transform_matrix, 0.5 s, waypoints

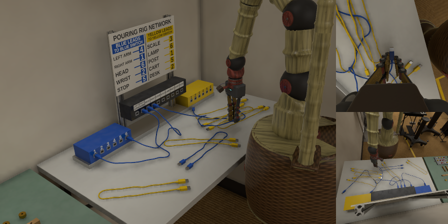R 323 -257 76, 0 -1 -100, -78 63 0, 14. Base. Camera -66 1212 864, 40 -80 -44, -90 -42 -6
matrix: -0.626 -0.780 -0.005 0.323 -0.779 0.626 -0.010 -0.257 0.011 -0.002 -1.000 0.076; gripper: 0.014
base: 0.000 0.000 0.000

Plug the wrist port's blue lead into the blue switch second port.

matrix: -0.110 -0.994 -0.002 0.404 -0.994 0.110 0.002 -0.093 -0.001 0.003 -1.000 0.088; gripper: 0.008
